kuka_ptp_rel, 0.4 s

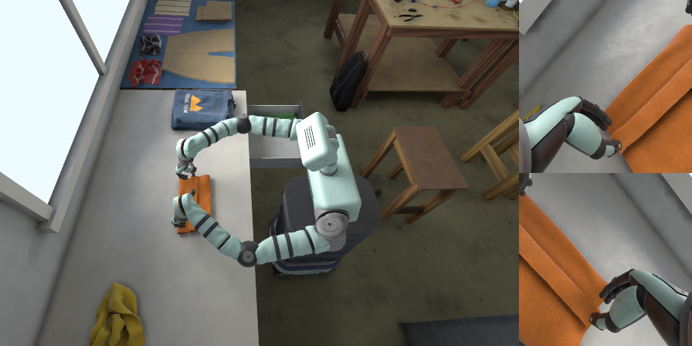R joints 96 39 -60 60 105 -103 69, 674 -131 861, -38 -3 -93, 92 5 -38, 26, tips 13 20 104, 17 59 105, 4 59 105. L joints 90 31 -44 62 95 -117 83, 666 102 860, -37 -2 -93, -93 -5 38, 26, tips 13 -20 104, 17 -59 105, 4 -59 105. Torso joints 132. Base. Camera 454 526 1932, -9 -53 -85, -100 7 6

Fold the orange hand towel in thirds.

R: PTP_REL {A1 1.19, A2 2.47, A3 0.68, A4 5.47, A5 -4.17, A6 2.58, A7 2.70}
R: GRIP(26.2)
L: PTP_REL {A1 1.26, A2 1.67, A3 0.22, A4 4.34, A5 -4.58, A6 2.33, A7 0.25}
L: GRIP(25.7)
